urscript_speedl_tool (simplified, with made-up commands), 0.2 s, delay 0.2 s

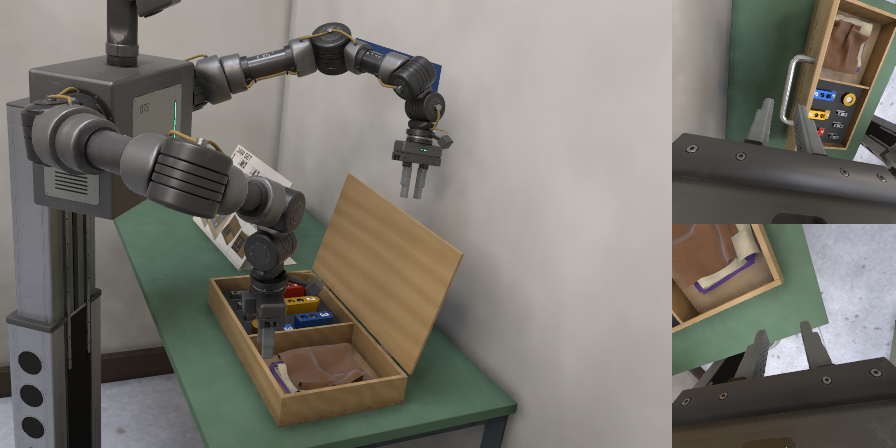R -54 684 1128, 3 100 7, 26 6 -96, 40. L 240 496 1574, -3 97 -24, -91 -12 -39, 26. Base. Camera 880, 4 35 93, 99 -12 0

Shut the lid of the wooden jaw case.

right: speedl(in_tool([-0.091, 0.050, -0.013, -0.03, -0.01, 0.13]), a=5)
right: rq_move(163)
left: speedl(in_tool([0.000, 0.000, 0.000, 0.00, 0.00, 0.00]), a=5)
left: rq_move(194)
set_base([0.000, 0.000, 0.00])
